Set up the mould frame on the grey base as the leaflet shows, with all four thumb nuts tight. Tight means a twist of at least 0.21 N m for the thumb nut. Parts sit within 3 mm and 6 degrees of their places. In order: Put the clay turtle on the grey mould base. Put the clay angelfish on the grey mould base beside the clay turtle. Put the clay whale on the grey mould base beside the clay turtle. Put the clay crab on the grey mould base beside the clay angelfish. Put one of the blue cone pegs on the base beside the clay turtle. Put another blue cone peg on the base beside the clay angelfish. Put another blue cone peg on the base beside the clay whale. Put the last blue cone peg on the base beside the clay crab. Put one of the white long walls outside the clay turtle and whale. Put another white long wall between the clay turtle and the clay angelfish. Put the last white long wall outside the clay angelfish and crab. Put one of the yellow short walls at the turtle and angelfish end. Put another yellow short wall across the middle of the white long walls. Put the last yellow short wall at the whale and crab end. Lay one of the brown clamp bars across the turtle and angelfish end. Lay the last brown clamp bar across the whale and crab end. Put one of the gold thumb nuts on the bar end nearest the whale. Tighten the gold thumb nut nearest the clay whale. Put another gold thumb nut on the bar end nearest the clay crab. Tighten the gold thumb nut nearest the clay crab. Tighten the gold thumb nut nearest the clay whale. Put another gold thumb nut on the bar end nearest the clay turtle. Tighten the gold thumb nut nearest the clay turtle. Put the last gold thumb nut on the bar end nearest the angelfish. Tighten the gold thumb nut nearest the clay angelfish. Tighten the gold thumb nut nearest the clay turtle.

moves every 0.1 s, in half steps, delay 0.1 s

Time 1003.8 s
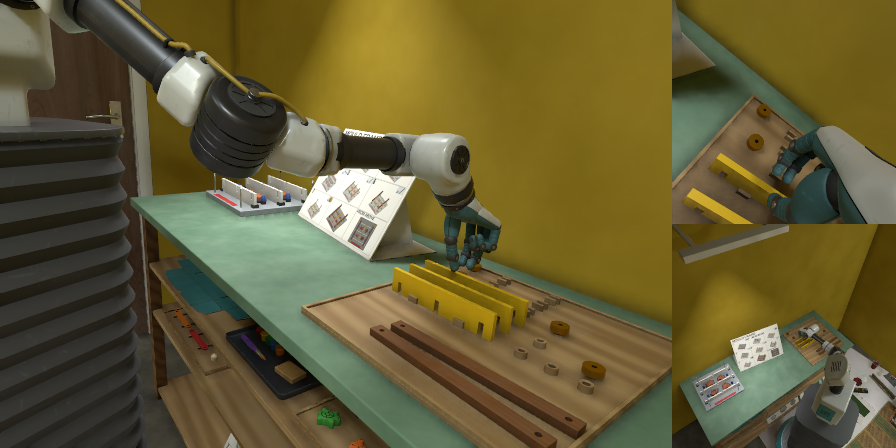C516 R560575441500600500580500560017t515531624i524563625m506563625r490540566l479539560e470515391

R497526496
R498514502
hold
R498502500
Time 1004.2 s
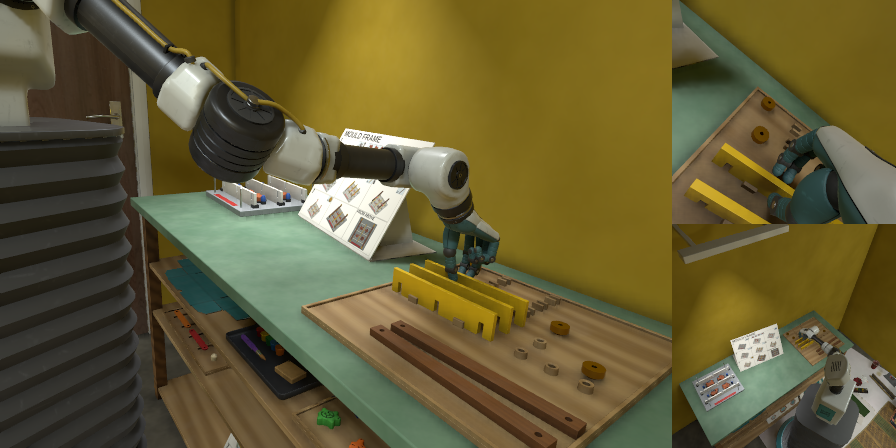C516 R560579441500600500580500560017t515531624i524563625m506563625r490540566l479539560e469516393

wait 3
Rt500504500i500496500m500495500
hold
Rt500504500i500495500m500495500
Rt500504500i500495500m500495500
